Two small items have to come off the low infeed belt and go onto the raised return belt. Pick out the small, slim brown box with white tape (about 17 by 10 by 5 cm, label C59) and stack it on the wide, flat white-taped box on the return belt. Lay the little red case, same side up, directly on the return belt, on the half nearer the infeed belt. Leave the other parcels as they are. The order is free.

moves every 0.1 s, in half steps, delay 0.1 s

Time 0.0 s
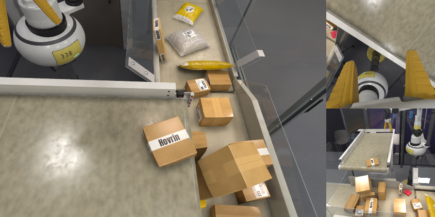C557 R425597367500600500432500426111e380527469

hold
R504500505
R510500513
R518500524499498498500
R528498534499496498500
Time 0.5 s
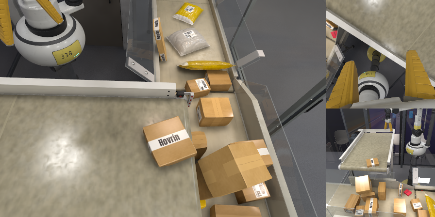C557 R427597369500600500433500426111e380527469

R540500545500496497500
R548502556499494496500
R557506565499492496500
R561510569498490494500
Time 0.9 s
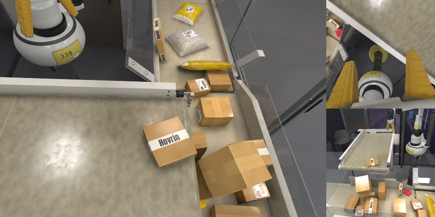C557 R436597379502600498436500423111e377527474

R565514568500490493500
R567520564500490493500
R568524562500490493500
R566524560498488491495
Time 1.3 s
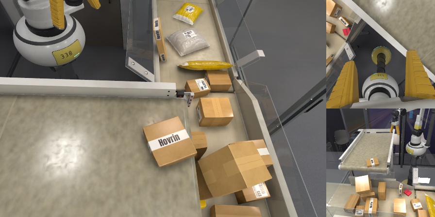C557 R452601396506600497442501418111e372528479

R567528557500488490500
R567534554500486490492
R571540549498486491500
R571542544498488491489
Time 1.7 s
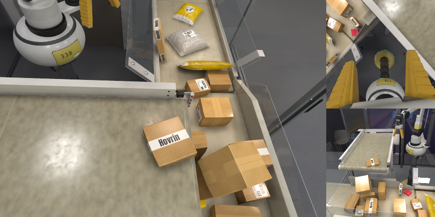C557 R465607407511599496450502413108e371528478

R573546542500486490500
R568550539500486490497
R567554534497486490500
R566556533497486490497
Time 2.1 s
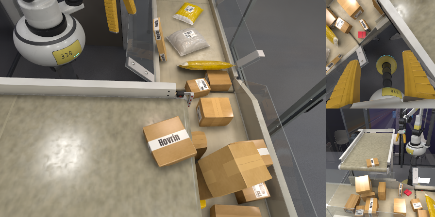C557 R482619417519598495460503408097e377527472

R566560530498486491500
R564564527498486491497
R559568525498486491500
R557568522498486491497
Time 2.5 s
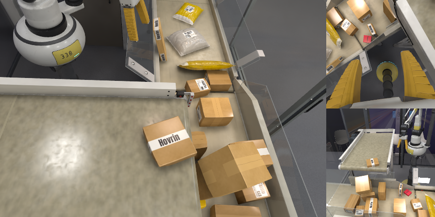C557 R496634424525597495470503405091e388528467

R555568519498486491500
R552570515498486491497
R551574511498488491500
R550574509497488492497
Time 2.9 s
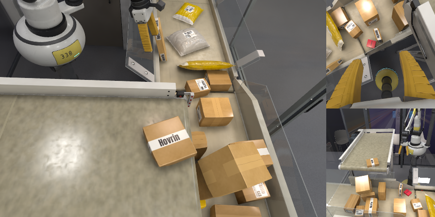C557 R507648427531595496480503402086e400530463

R549576508498488494500
R546582507498488494500
R545584506498490494500
R542584503498490494500
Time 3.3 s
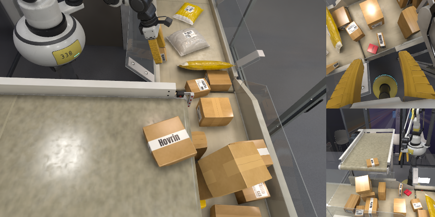C557 R518668429536593497489501401083e422539456

R540584500499490496500
R539584498499492496500
R538584496499492496500
R534582499499494498500
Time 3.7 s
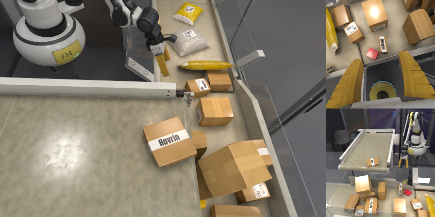C557 R527687428540592499496500400083e438552451

R532584498499496498500
R532588498
R529586495
R525580493
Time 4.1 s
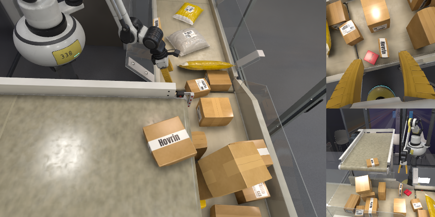C557 R533704428541591499498500400083e449563448

R518568494
R514556495
R509542495
R506530495
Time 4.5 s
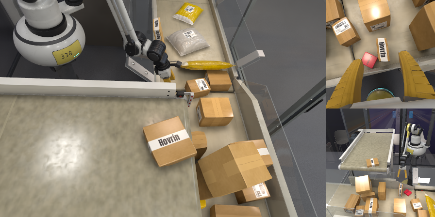C557 R538719427541591499498500400083e458579445

R503516498
hold
hold
hold
hold
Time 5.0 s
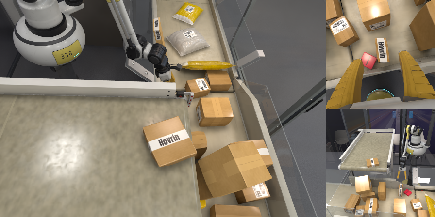C557 R538721426541591499498500400083e459581444

R500506500
R500518500e500518500
R500534500e500534500
R502546499e502546499
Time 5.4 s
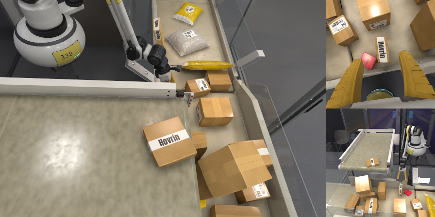C557 R538726427541591499498500400083e459585444

R502552499e503552498
R500550500e502550499
R498544501e500544500
R500542500e500542500
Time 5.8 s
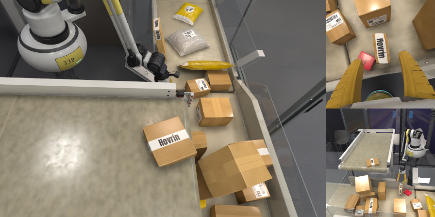C557 R538737426541591499498500400083e460596444

R500536500e498536501
R500520500e496522501
hold
hold
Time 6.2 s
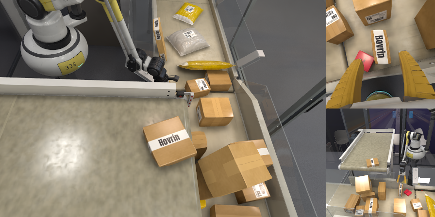C557 R538741426541591499498500400083e459601444

hold
hold
hold
R504508499
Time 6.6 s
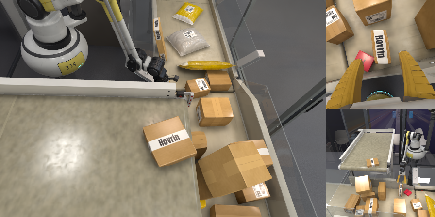C557 R538741426541591499498500400083e459601444

R509516498500502500500
R515526496500504500500
R520534497500504500500
R525540496500504500500
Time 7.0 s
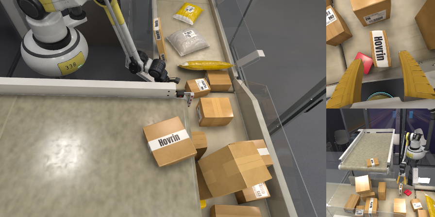C557 R541747426541591498495500400083e462607444

R526544495500504500500
R526546498
R524544499500502500500
R519536498
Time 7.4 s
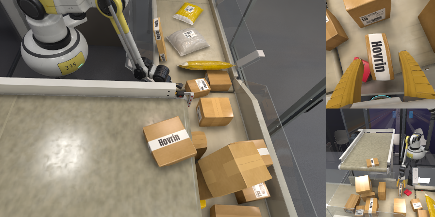C557 R547757425541591497493500400083e465617444

R516528498
R512518499
R508512501
hold
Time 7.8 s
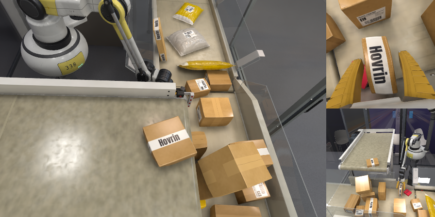C557 R550761425541591497493500400083e466622444

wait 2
R500500500500500500481
R501500502500500500460
R501500502500500500460
R500500500500500500460
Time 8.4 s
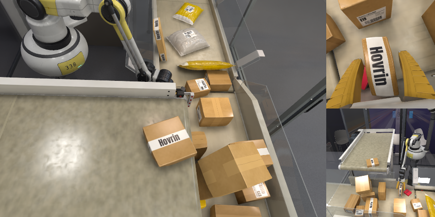C557 R550761425541591497493500400083e467623444

hold
R500500500500500500461
hold
hold
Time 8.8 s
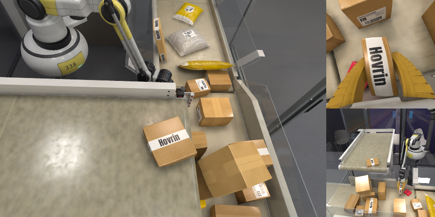C557 R550761425541591497493500400048e467623444

hold
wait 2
R500494500
R498486501
R500472500
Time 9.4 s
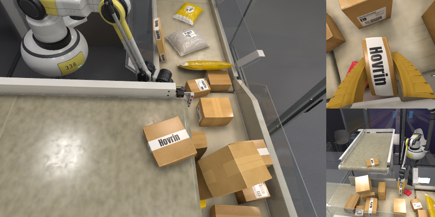C557 R550761425541591497493500400048e466622444

R500460500
R501450502
R502440503
R500430503
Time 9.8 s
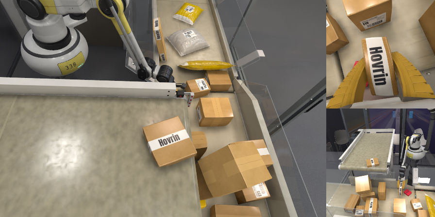C557 R550753425541591497493500400048e465615445

R500422503
R500416503
R501412502
R501408502
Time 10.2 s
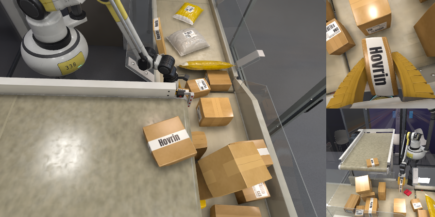C557 R550736426540591497493500400048e460601447

R498406501
R498408504
R498410504
R498412504
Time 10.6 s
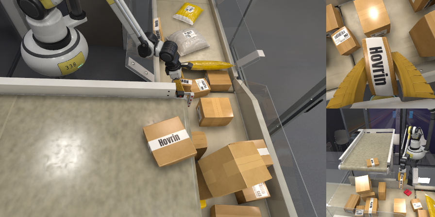C557 R550715427540592497493500400048e451586450

R500410503
R500412503
R499410506
R499406506
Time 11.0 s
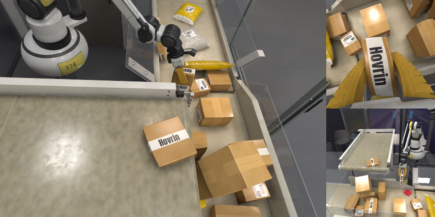C557 R550693427540592497493500400048e439571454

R501408504500504500500
R502410503500508500500
R504412502499510498500
R502412499499512498500
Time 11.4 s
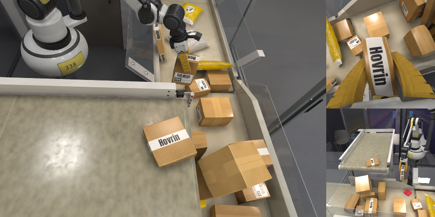C557 R550674428539592496490500401048e432565456

R496410495500514497500
R494412489500516497500
R495414484500518500500
R494414479500518500500
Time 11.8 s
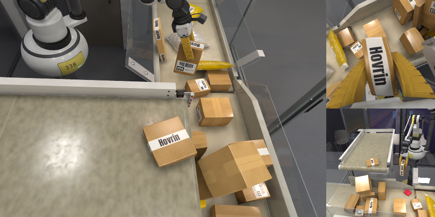C557 R550655427540591492479500402048e424559459

R494416472499518498500
R491420462499520498500
R486424453499520498500
R485430441499522498500
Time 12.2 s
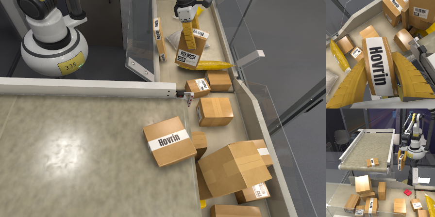C557 R548634419537592486464500407048e418556460

R483440435500522500500
R482448431498522501500
R483454422497522500500
R481464416499522498500
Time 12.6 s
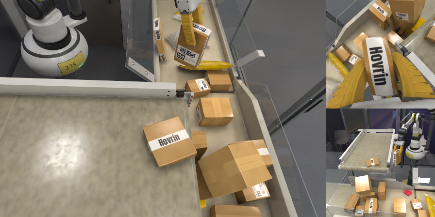C557 R544621405534592480449500414048e417557456

R479474413499522498500
R476482410497522500500
R476488413498522501500
R477494411500522500500
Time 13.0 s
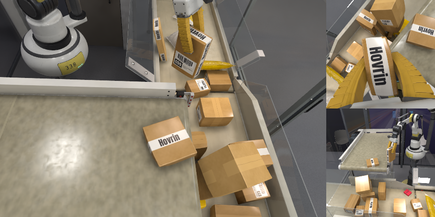C557 R539616386531592474435500424048e420559451

R478498409499522498500
R478502409497520500500
R479506410498520501500
R481508413498518501500
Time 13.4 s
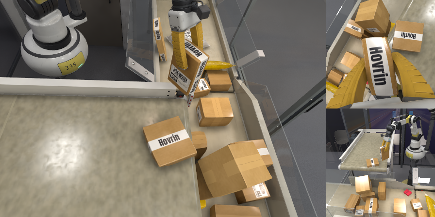C557 R535615368527592470425500434048e422562445

R480510412497516500500
R479512413499516498500
R478512419500514500500
R481514429498512501500
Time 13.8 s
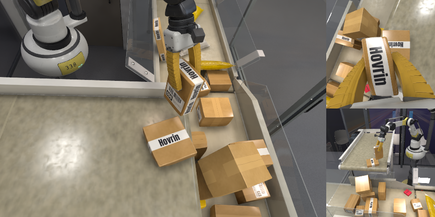C557 R530618348522592467417500444048e427569436

R485514438497510500500
R489512453499506498500
R492510466500504500500
R493508475
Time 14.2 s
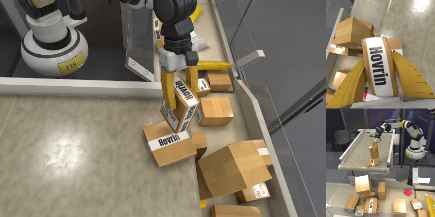C557 R527621333520592465413500451048e430576427

R498506484500502500500
R500502493
hold
hold
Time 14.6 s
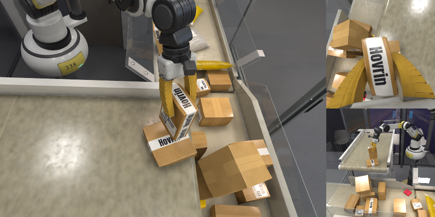C557 R526623330519592465412500452048e431578425

hold
R499502498
R496506495
R495508494
R495508494
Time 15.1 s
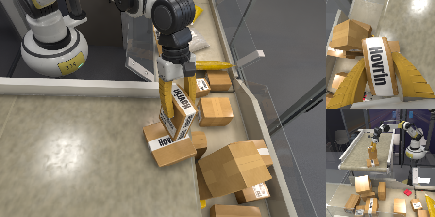C557 R526624329519592465412500452048e431578425

R498508494
R498508494
R496508495
R496508495
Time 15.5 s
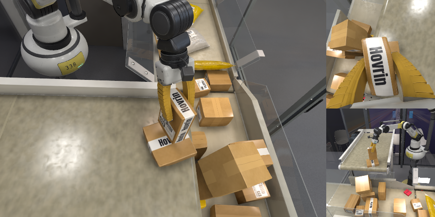C557 R525626328519592465412500452048e430578425

R498508497
R498510497
R498510497
R498508497
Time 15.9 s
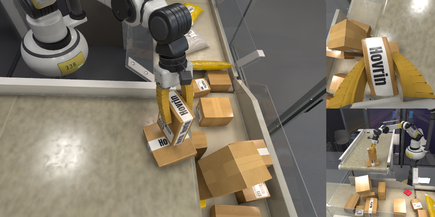C557 R525628327519592465412500452048e430578425

R498506497
R499508496
R499510496
R498510497
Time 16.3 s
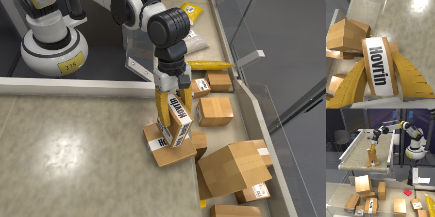C557 R525630326519592465412500452048e430578424

R498510497
R499508498
R499508498
R499510498
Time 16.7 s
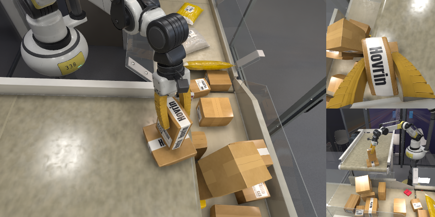C557 R524632325519592465412500452048e430578424

R499510498
R500508500
R500508500
R498506501
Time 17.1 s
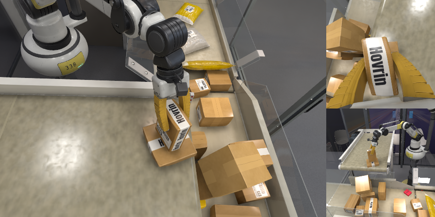C557 R524635325519592465412500452048e430578424

R498504501
R498502501
R500504500
R500504500
